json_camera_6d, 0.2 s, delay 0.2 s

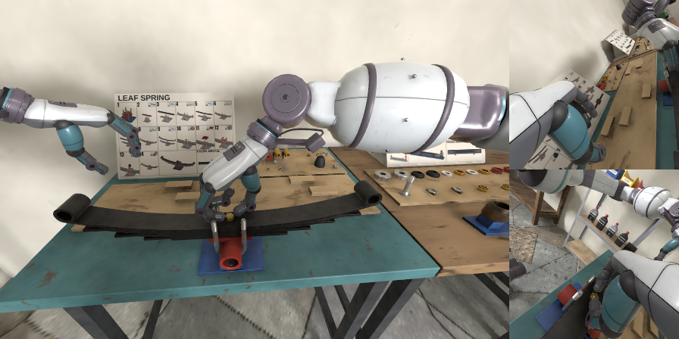R -54 98 410, -7 87 49, -92 14 -37, 7, tips 24 39 133, 26 77 135, 9 54 93. L -335 -28 481, 19 73 66, -69 57 -45, 57, tips 21 -19 153, 30 -97 155, 6 -96 155. Base. Head -4 31. Camera 393, 0 -86 -52
{"right": {"position": [-0.054, 0.098, 0.410], "rotation": [0.386, 0.476, -0.790, -0.920, 0.138, -0.366], "gripper": 0.007, "thumb": [0.024, 0.039, 0.133], "index": [0.026, 0.077, 0.135], "middle": [0.009, 0.054, 0.093]}, "left": {"position": [-0.335, -0.028, 0.481], "rotation": [0.703, 0.367, -0.609, -0.687, 0.574, -0.446], "gripper": 0.057, "thumb": [0.021, -0.019, 0.153], "index": [0.030, -0.097, 0.155], "middle": [0.006, -0.096, 0.155]}, "base": [0.000, 0.000, 0.000], "head": [-0.070, 0.542]}

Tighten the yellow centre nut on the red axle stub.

{"right": {"position": [-0.054, 0.098, 0.410], "rotation": [0.384, 0.475, -0.792, -0.921, 0.139, -0.364], "gripper": 0.000, "thumb": [0.024, 0.044, 0.133], "index": [0.026, 0.072, 0.135], "middle": [0.009, 0.055, 0.092]}, "left": {"position": [-0.334, -0.028, 0.480], "rotation": [0.703, 0.367, -0.609, -0.687, 0.574, -0.446], "gripper": 0.057, "thumb": [0.021, -0.019, 0.153], "index": [0.030, -0.097, 0.155], "middle": [0.006, -0.096, 0.155]}, "base": [0.000, 0.000, 0.000], "head": [-0.069, 0.542]}
